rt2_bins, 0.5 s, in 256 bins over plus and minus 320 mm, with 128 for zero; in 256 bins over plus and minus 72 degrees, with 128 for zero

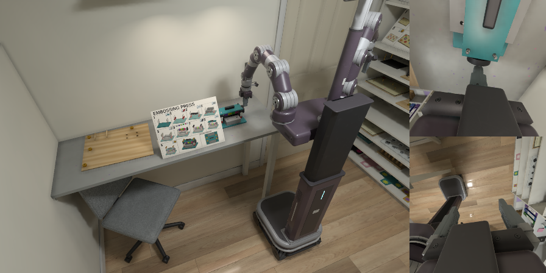R 229 -470 328, 0 0 -100, 0 -100 0, 94. L 495 179 103, 0 0 -100, 100 -1 0, 0. Base. Camera -841 912 1094, 73 -23 -65, -34 -94 -5

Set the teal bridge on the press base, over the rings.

0 128 128 128 128 128 128 1 129 128 123 128 128 128 255 128 128 128
